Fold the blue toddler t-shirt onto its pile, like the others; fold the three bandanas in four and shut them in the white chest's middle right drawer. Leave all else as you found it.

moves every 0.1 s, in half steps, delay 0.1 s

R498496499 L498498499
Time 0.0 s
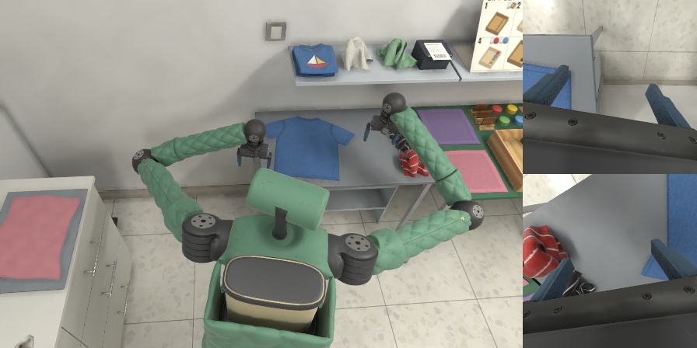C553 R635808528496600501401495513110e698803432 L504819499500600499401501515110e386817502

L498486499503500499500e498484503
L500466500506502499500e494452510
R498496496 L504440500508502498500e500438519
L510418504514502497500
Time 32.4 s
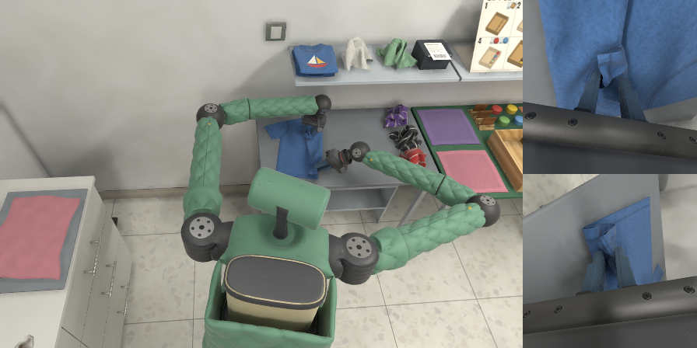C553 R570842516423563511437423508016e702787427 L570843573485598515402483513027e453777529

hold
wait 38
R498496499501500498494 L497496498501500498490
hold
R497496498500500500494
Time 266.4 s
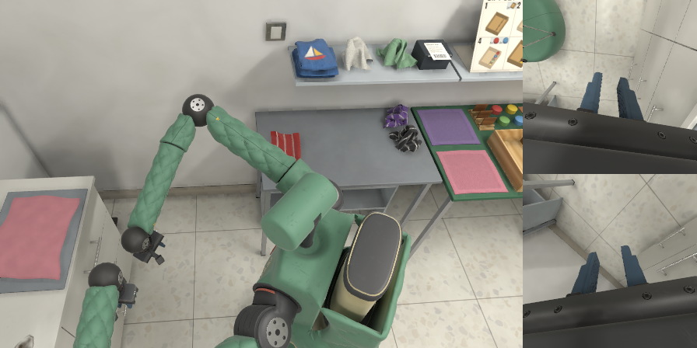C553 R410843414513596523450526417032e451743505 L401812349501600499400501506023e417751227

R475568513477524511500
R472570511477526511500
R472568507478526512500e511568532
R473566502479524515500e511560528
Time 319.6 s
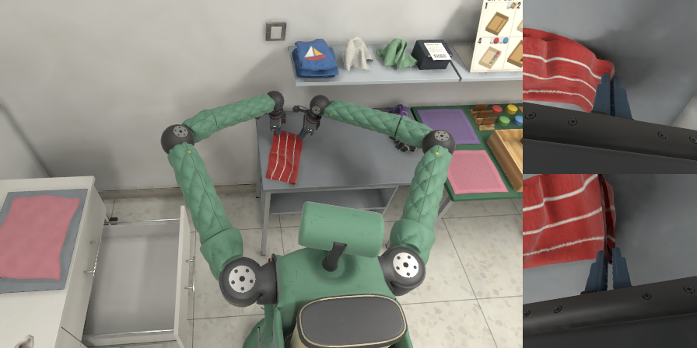C553 R554835559474596508512494599009e673765485 L525834561514599507514491599003e431753474

R498492485506502499500 L496490483504502498500
R495486471511504497500 L494484468507502497500
R493474458516504493500e503474495 L492476453509504494500e464492478
R492468448520504491500e501464494 L491470443510504492500
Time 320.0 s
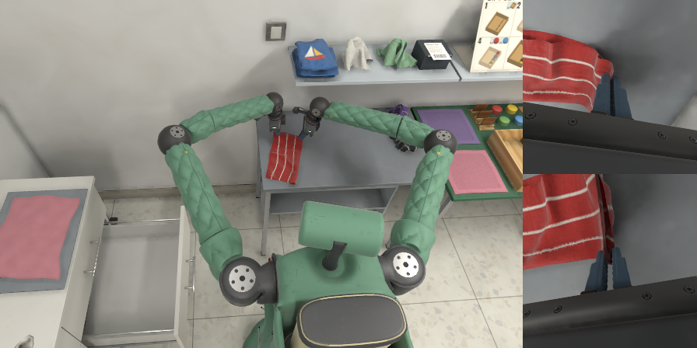C553 R553834556475596513513490599009e674763484 L525833558515598509515489598003e428752472

R492464444520506491500 L488464439511504493500
R492462448517506492500 L490462444509504494500
R493458451 L491458450503504495500
R493454451502500497500 L493454451
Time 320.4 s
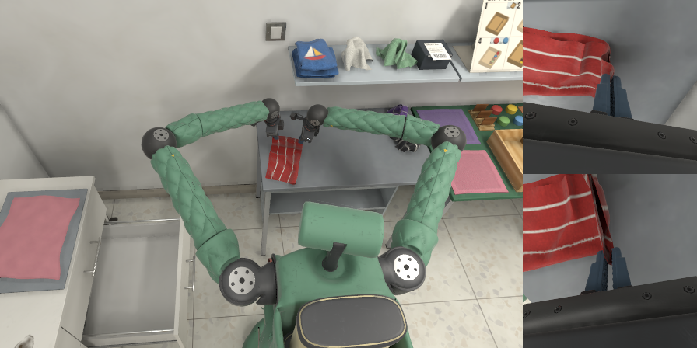C553 R552827545482594527516475596008e677753481 L522826545521596516517480597003e416747464

R491448450 L492446453501500498500e479482477
R489442453e493472496 L492442455e482480480
R491440457498500499500 L491438457498500499500e484482481
R490440459497500498500 L491440457e487484483
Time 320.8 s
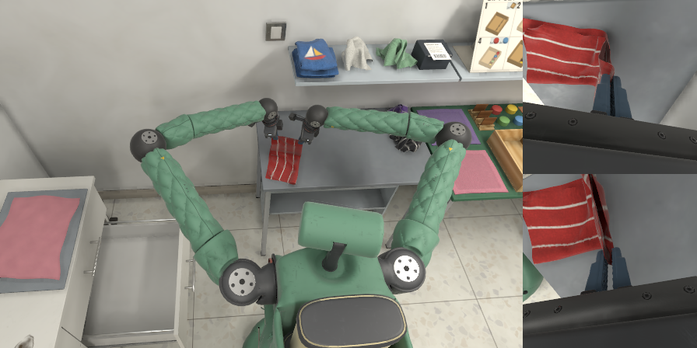C553 R550817535483594529516474595008e678747478 L521816536522596517517479596003e410742457

R492442460496500500500 L493440458496500500500e489484484
R491440461494498501500 L491442461493500500500e492482486
R493438463493498500500 L493438463493498500500
R492434464493498500500 L492436464493498500500
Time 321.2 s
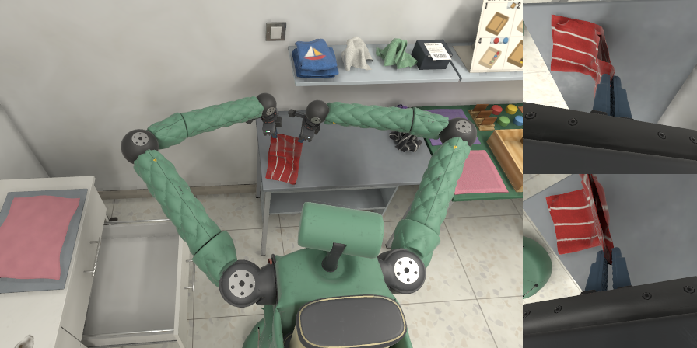C553 R548804527483595526515476596008e678740476 L518803527523596514517482597003e406736451

R492434467493498500500 L492436467494498501500
R493436472493498500500 L494438468493500503500e501480491
R494434475492498502500 L496432469492500502500e505474491
R494434475492498502500 L495430474490498501500e506478494
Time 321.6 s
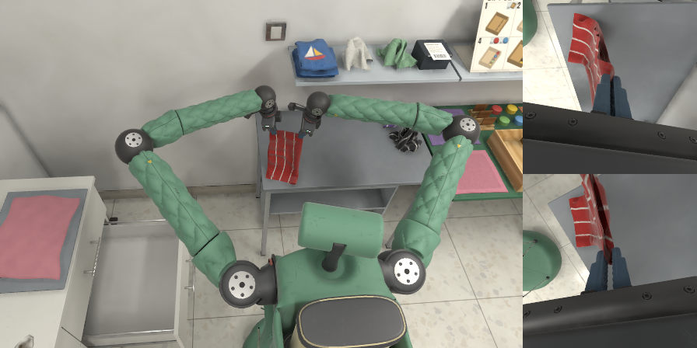C553 R546790520483596521514482597008e678735474 L517790520522597510516486598003e403731447

R496432476493498500500 L496432476492498502500e508482498
R496432479493500500500 L498432477492498502500e510482499
R498444485493500500500 L499444483e511486502
R499458490494500501500 L500458488496500500500e510492504
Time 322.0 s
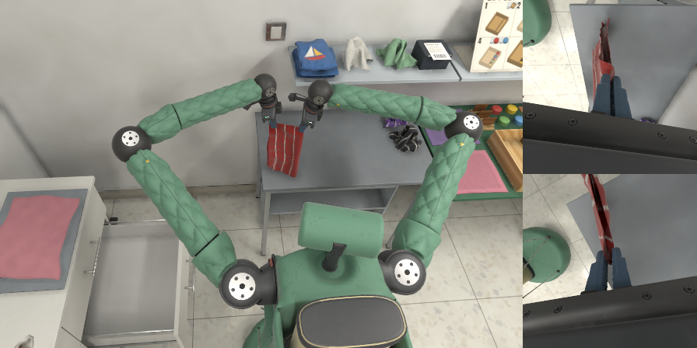C553 R545776515482597515513487598007e677729472 L516775515521598504515493599003e404725444

R500478493 L499480494
hold
L501496498
R501498498
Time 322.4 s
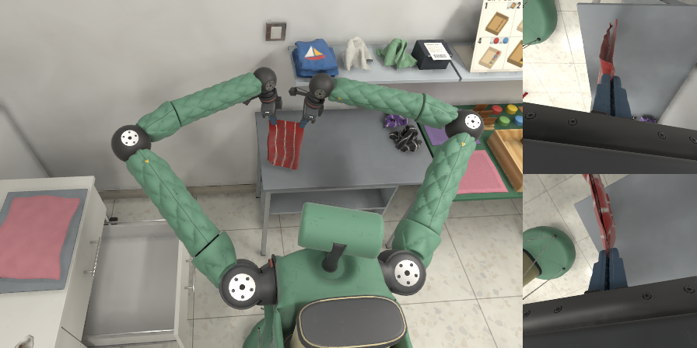C553 R545771514481597513513490599003e676727472 L515770514521598502515495599003e404723443

hold
hold
hold
R504498498 L504496498
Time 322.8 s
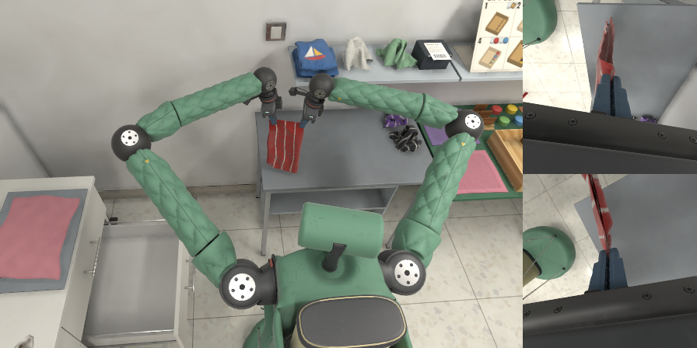C553 R545771514481597513513490599003e676727472 L516770514521598502515495599003e404723443

hold
hold
hold
hold
